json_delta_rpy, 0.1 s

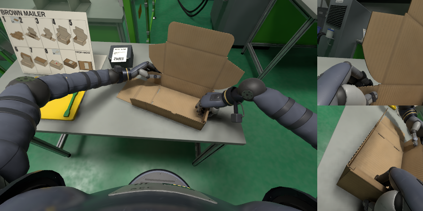R 421 -186 823, -4 -12 -99, 36 92 -12, 3, tips 16 43 122, 21 61 123, 4 62 122, -13 62 121, -27 63 109. L 600 36 863, -22 -89 -40, -87 36 -33, 0, tips 18 -46 122, 20 -59 125, 4 -52 125, -12 -47 119, -27 -53 110. Camera 113 5 1376, 53 3 -85, 6 -100 0

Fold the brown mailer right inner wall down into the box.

{"right": {"position": {"x": -0.5, "y": -0.2, "z": 1.9}, "grip": 0.00, "thumb": {"thumb_x": -2.6, "thumb_y": -10.8, "thumb_z": 9.8}, "index": {"index_x": 0.1, "index_y": 7.2, "index_z": 4.2}, "middle": {"middle_x": -0.3, "middle_y": 4.2, "middle_z": 2.1}}}
